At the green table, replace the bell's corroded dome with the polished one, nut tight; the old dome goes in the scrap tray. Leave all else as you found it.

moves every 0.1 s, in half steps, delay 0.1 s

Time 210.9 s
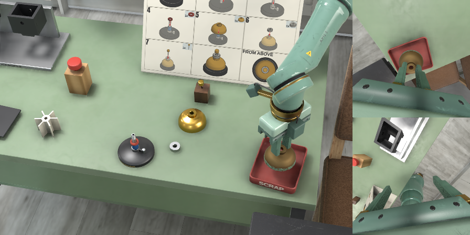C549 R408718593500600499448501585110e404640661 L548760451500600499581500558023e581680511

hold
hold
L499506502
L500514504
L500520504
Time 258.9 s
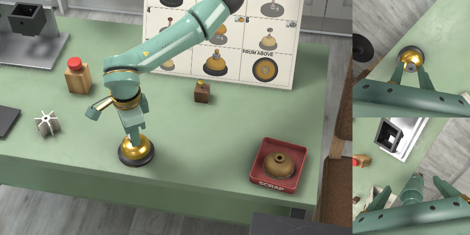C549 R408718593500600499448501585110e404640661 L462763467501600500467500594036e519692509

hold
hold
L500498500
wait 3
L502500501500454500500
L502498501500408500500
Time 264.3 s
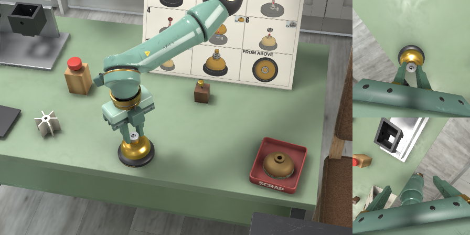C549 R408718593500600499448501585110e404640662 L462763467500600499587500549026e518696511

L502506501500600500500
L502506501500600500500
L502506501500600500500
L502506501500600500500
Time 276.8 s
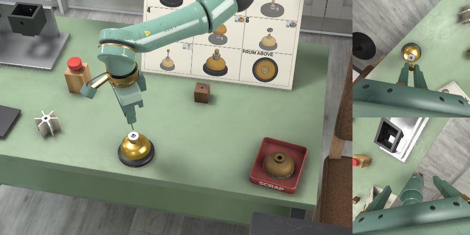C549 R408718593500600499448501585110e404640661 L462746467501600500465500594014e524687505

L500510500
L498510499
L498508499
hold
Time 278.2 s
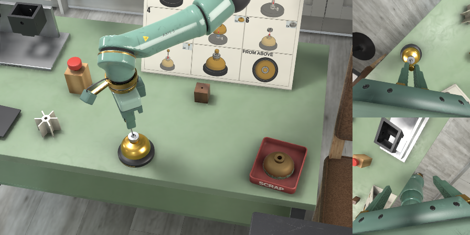C549 R408718593500600499448501585110e404640661 L461750467501600500465500594014e522688506

L500504500
hold
hold
L502498501
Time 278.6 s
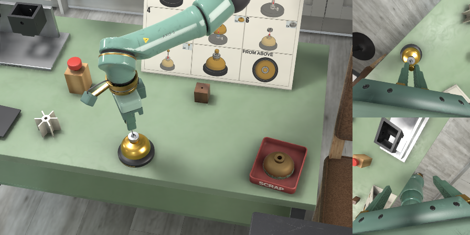C549 R408718593500600499448501585110e404640661 L461751467501600500465500594014e522689506

hold
hold
L500504500
L500508500
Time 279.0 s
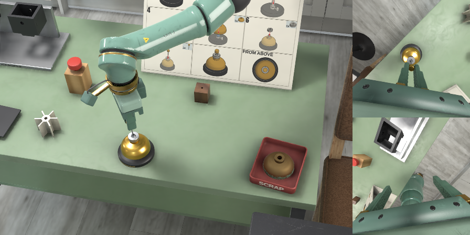C549 R408718593500600499448501585110e404640661 L461751467501600500465500594014e522689506

L502512501
L502518501
L499520502
L501520503
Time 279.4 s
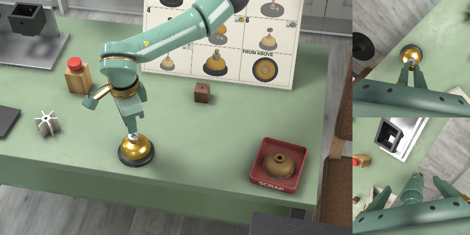C549 R408718593500600499448501585110e404640661 L462755467501600500464500593014e522690507

L501524503
L500526500
L497516501
L497508501
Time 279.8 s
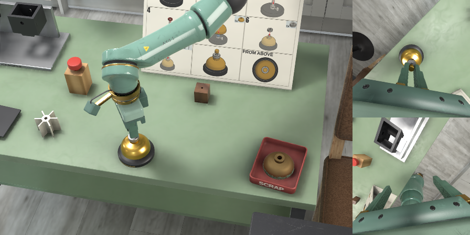C549 R408718593500600499448501585110e404640661 L462759467501600500465500593014e520691508

L497504501
hold
hold
hold
L497500501500500500522
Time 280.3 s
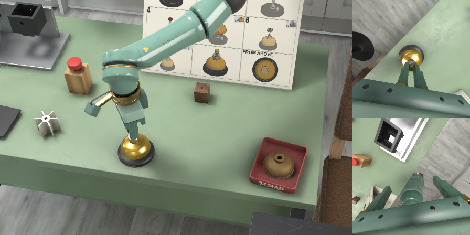C549 R408718593500600499448501585110e404640661 L462760467501600500465500593014e520691508

hold
hold
hold
hold
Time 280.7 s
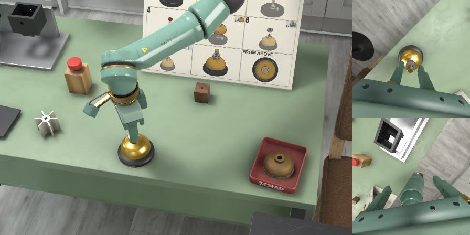C549 R408718593500600499448501585110e404640662 L461760467501600500465500594036e519691508

hold
hold
L502482501500500500540
L503462502500500500540
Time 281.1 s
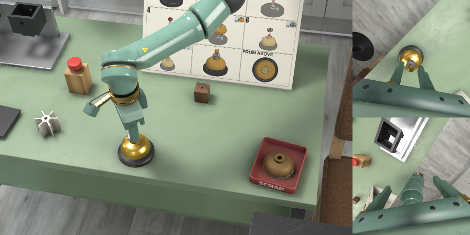C549 R408718593500600499448501585110e404640661 L461760467501600500465500594036e519691508

L503436499500500500532
L502418497
L501420498
L500436500
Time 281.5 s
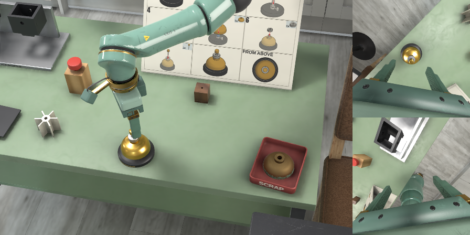C549 R408718593500600499448501585110e404640661 L462747467501600500465501594080e523688505

L500458500
L499476502
L499488502
L499494502
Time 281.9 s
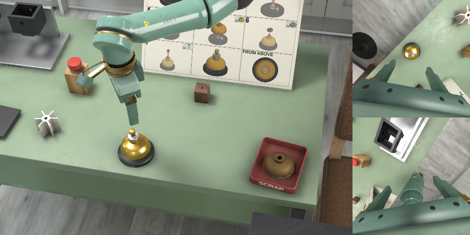C549 R408718593500600499448501585110e404640661 L462737467501600500464501593080e524684503

hold
hold
hold
hold
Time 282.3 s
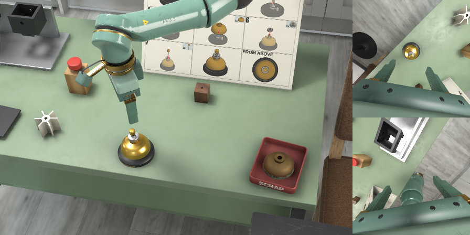C549 R408718593500600499448501585110e404640661 L461737467501600500465500593080e524684503

hold
hold
hold
hold
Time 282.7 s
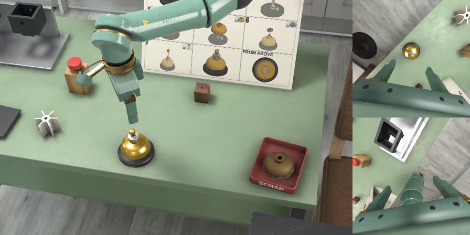C549 R408718593500600499448501585110e404640661 L461737467501600500465500593080e524684503

hold
hold
hold
hold
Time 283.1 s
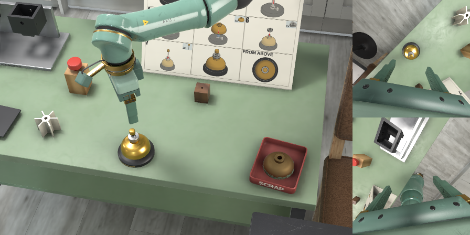C549 R408718593500600499448501585110e404640661 L461737467501600500465500593080e524684503

done
